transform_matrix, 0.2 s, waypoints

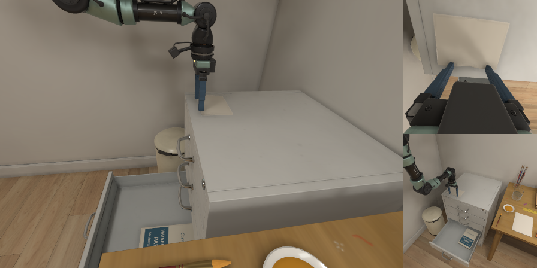R 303 -239 759, 0 0 -100, -71 -70 0, 78. Camera -173 -574 1028, 68 46 -57, 58 -81 5
matrix: 0.701 -0.713 -0.002 0.303 -0.713 -0.701 0.004 -0.239 -0.005 -0.001 -1.000 0.759; gripper: 0.078

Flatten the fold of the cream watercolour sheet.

matrix: 0.702 -0.712 -0.004 0.312 -0.712 -0.702 0.004 -0.230 -0.006 0.000 -1.000 0.766
